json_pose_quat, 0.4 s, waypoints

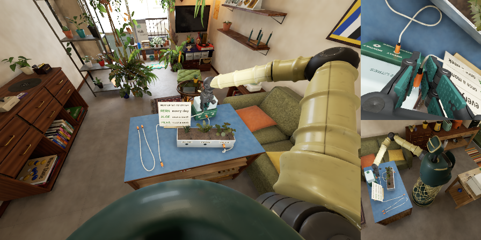R 788 -339 210, 10 0 -100, -11 99 -1, 14. Base. Head -12 48. Camera 128 -17 852, 66 -13 -74, -20 -98 0
{"arm": {"position": [0.788, -0.339, 0.210], "rotation": [0.049, -0.056, 0.997, -0.001], "gripper": 0.014}, "base": [0.000, 0.000, 0.000], "head": [-0.201, 0.833]}

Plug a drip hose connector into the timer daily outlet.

{"arm": {"position": [0.784, -0.350, 0.119], "rotation": [0.041, -0.030, 0.999, 0.000], "gripper": 0.000}, "head": [-0.202, 0.833]}
